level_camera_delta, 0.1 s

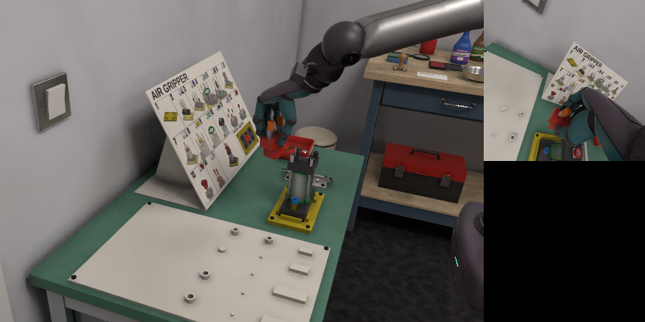R 86 378 849, 0 100 -1, -81 0 59, 23, tips 16 27 124, 21 65 126, 5 65 125, -13 64 122, -28 61 109. Base. Camera 588, 3 46 89, 100 -6 0

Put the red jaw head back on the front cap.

R545498537500482499485t501534486i499478492m500491496r500495499l500501500 B500500500
